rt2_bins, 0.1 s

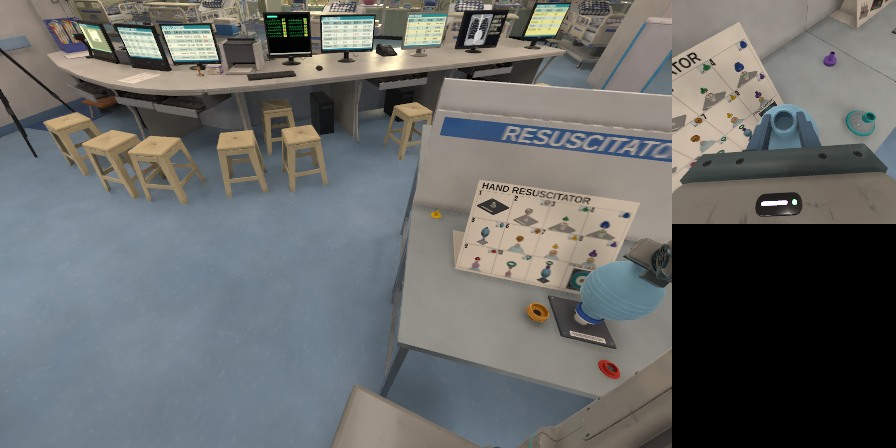R 614 -304 260, 66 -36 -66, -48 -87 -1, 35. Base. Camera -3 185 735, 65 30 -69, 42 -91 0

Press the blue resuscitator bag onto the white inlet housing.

0 128 128 130 128 128 128 203 128 128 128
